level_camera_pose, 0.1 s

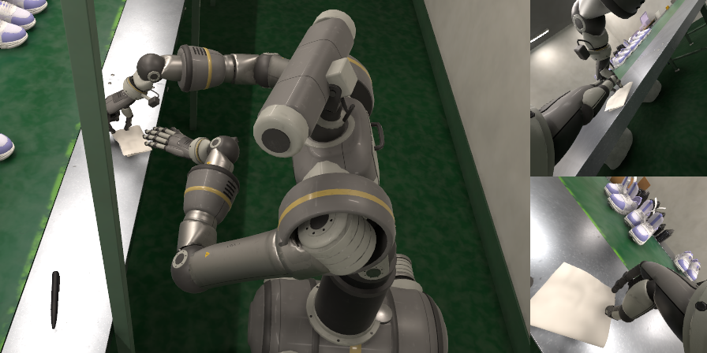R -278 1084 1160, 0 100 -1, -96 0 -28, 14, tips 12 18 105, 18 52 106, 5 36 58, -8 34 51, -18 33 47. L -121 1080 1066, -33 92 20, 78 39 -50, 25, tips 47 -87 62, 23 -120 81, 3 -129 86, -15 -122 82, -33 -103 71. Camera 1910, 8 73 68, 99 -11 0
R431771540500600499404500472014t500500500i500500500m500500500r500500500l500500500 L470770516467592520578539450025t500500500i500500500m500500500r500500500l500500500

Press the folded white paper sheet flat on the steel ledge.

R431772540500600499404500472014t500501500l500500501 L469769508467593516577537449025m500501501r500501501l500501501
